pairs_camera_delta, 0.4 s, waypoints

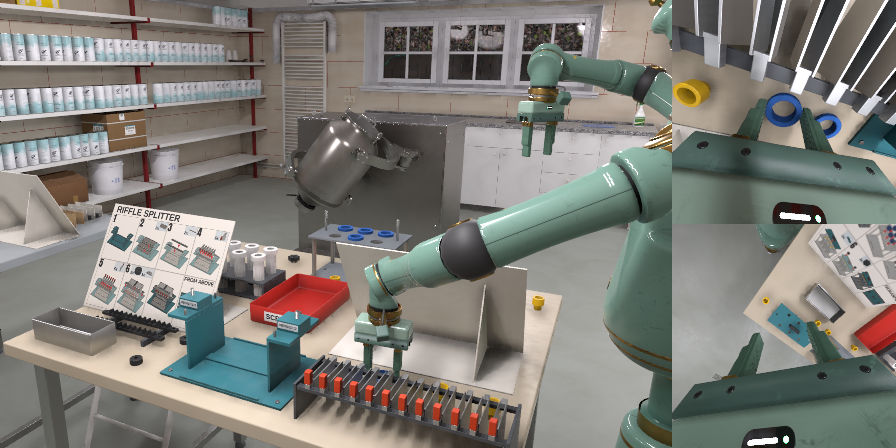R 498 -181 1415, -1 96 27, -88 12 -45, 62. L 96 310 1185, -1 96 27, -94 -10 33, 48. Base. Camera 663, 1 -96 -27

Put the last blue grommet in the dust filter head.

R: position x=+0 y=+0 z=+0 | L: position x=+4 y=-141 z=-39 rotation rx=-0.2 ry=-2.4 rz=-0.9 grip=-5 | base forward=+0 left=+0 turn_left=+0.0
